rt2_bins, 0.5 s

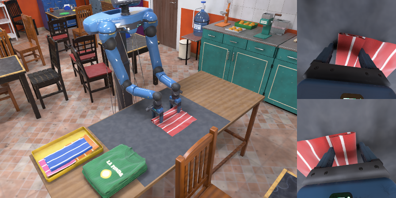R 530 -122 816, -1 0 -100, -100 1 1, 78. L 535 80 815, 0 0 -100, 100 -1 0, 78. Base. Camera 1590 -1090 1981, -64 53 -56, 66 75 -3

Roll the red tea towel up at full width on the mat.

0 122 128 128 128 128 128 84 122 128 128 128 128 128 84 128 128 128
